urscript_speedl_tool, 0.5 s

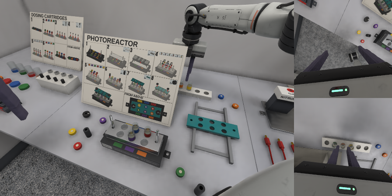R 169 365 545, 0 100 0, 94 0 -35, 31. L -383 263 207, 0 100 0, 96 0 28, 128. Base. Head -25 43. Camera 449, 0 68 74, 100 0 0

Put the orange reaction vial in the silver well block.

speedl(in_tool([0.000, 0.000, 0.052, -0.02, 0.01, 0.00]), a=5) # right
rq_move(192) # right
speedl(in_tool([0.000, 0.000, 0.000, 0.00, 0.00, 0.00]), a=5) # left
rq_move(0) # left
set_base([0.000, 0.000, 0.000])
set_head([0.00, 0.00])
